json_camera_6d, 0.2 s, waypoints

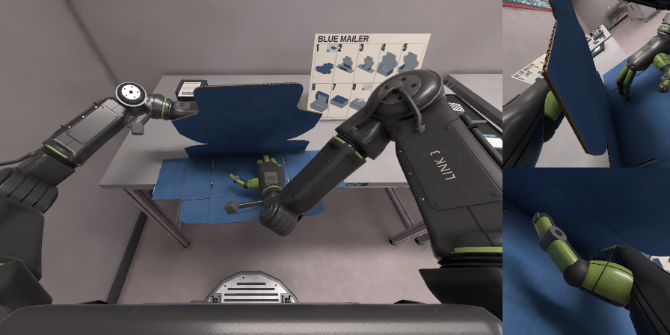R 35 36 600, -3 18 98, -1 -98 18, 30, tips 111 51 52, 21 95 125, 4 96 125, -13 95 122, -28 94 107. L -115 -100 564, 47 51 73, -88 37 31, 27, tips 50 -106 74, 26 -143 97, 5 -153 102, -18 -145 97, -40 -123 85. Base. Head 0 52. Camera 1308, 0 -62 -79
{"right": {"position": [0.035, 0.036, 0.600], "rotation": [-0.999, 0.002, -0.034, -0.008, -0.983, 0.182], "gripper": 0.030, "thumb": [0.111, 0.051, 0.052], "index": [0.021, 0.095, 0.125], "middle": [0.004, 0.096, 0.125], "ring": [-0.013, 0.095, 0.122], "little": [-0.028, 0.094, 0.107]}, "left": {"position": [-0.115, -0.100, 0.564], "rotation": [0.113, 0.780, -0.616, -0.877, 0.369, 0.307], "gripper": 0.027, "thumb": [0.050, -0.106, 0.074], "index": [0.026, -0.143, 0.097], "middle": [0.005, -0.153, 0.102], "ring": [-0.018, -0.145, 0.097], "little": [-0.040, -0.123, 0.085]}, "base": [0.000, 0.000, 0.000], "head": [-0.001, 0.908]}

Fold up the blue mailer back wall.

{"right": {"position": [0.035, 0.040, 0.604], "rotation": [-0.999, 0.002, -0.038, -0.010, -0.978, 0.207], "gripper": 0.028, "thumb": [0.111, 0.051, 0.052], "index": [0.021, 0.095, 0.125], "middle": [0.004, 0.093, 0.126], "ring": [-0.013, 0.095, 0.122], "little": [-0.028, 0.095, 0.107]}, "left": {"position": [-0.116, -0.119, 0.574], "rotation": [0.113, 0.783, -0.611, -0.877, 0.368, 0.309], "gripper": 0.027, "thumb": [0.051, -0.105, 0.074], "index": [0.026, -0.143, 0.097], "middle": [0.005, -0.154, 0.102], "ring": [-0.018, -0.145, 0.097], "little": [-0.040, -0.123, 0.084]}, "base": [0.000, 0.000, 0.000], "head": [-0.001, 0.908]}
